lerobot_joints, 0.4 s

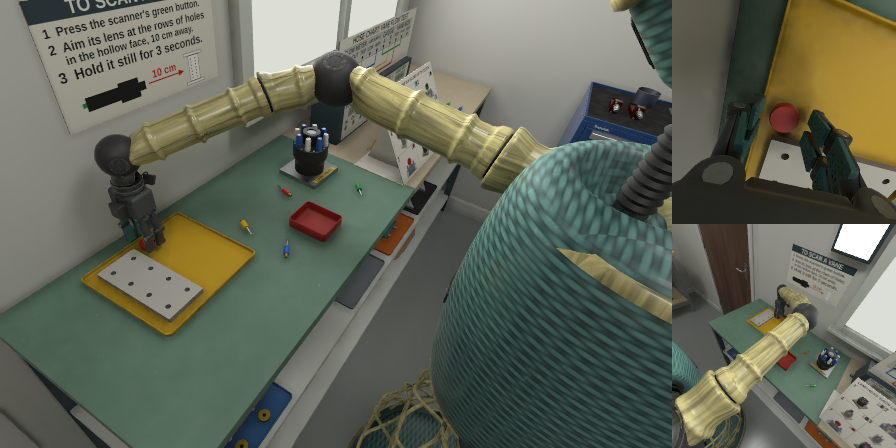R joints 99 7 63 64 110 72 141, 897 83 37, 0 -1 -100, -100 -1 1, 56. Torso joints 619. Camera 214 503 743, 30 -69 -66, -87 -48 10
{"j1.pos": 99.0, "j2.pos": 7.1, "j3.pos": 62.8, "j4.pos": 64.4, "j5.pos": 110.3, "j6.pos": 71.5, "j7.pos": 141.2, "grip.pos": 50, "t1.pos": 619.1}

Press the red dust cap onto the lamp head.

{"j1.pos": 98.7, "j2.pos": 7.0, "j3.pos": 62.6, "j4.pos": 64.2, "j5.pos": 110.1, "j6.pos": 71.2, "j7.pos": 141.2, "grip.pos": 50, "t1.pos": 619.2}
